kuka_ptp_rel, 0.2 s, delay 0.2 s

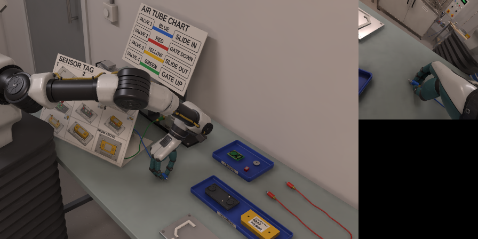R joints -46 114 74 -50 85 5, 286 -507 874, -1 -2 -100, -91 41 0, 8, tips 16 37 123, 23 61 125, 6 60 124, -10 41 57, -21 40 52. Torso joints 305. Base. Camera -682 -1185 1858, 70 46 -54, 56 -83 4

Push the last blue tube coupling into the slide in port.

GRIP(0.0)
SET_thumb({thumb_x 0.0, thumb_y 0.9, thumb_z 0.4})
SET_ring({ring_x -0.3, ring_y 1.4, ring_z -0.6})
